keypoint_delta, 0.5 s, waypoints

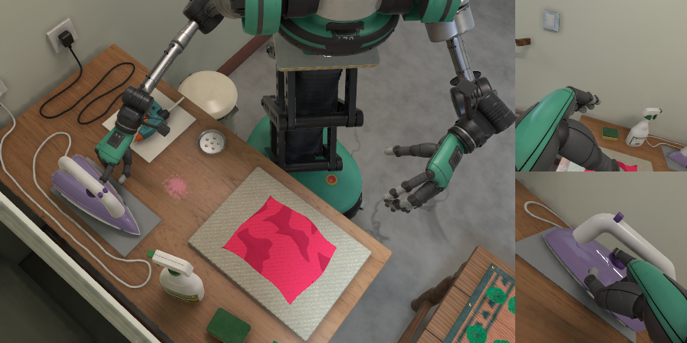R -328 1211 586, -13 97 -20, -53 -24 -81, 4, tips 50 73 99, 27 144 97, 6 40 64, -9 38 58, -21 38 54. L 295 825 408, -80 59 3, 17 18 97, 96, tips 15 12 123, 21 -106 124, 4 -106 125, -13 -107 122, -28 -104 102. Camera 1260, 4 90 44, 100 -5 0

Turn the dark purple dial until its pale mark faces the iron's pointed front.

R499506499505502507500501500t500500499i502506491m500500500r500500500l500499501 L499500500500500499500500499
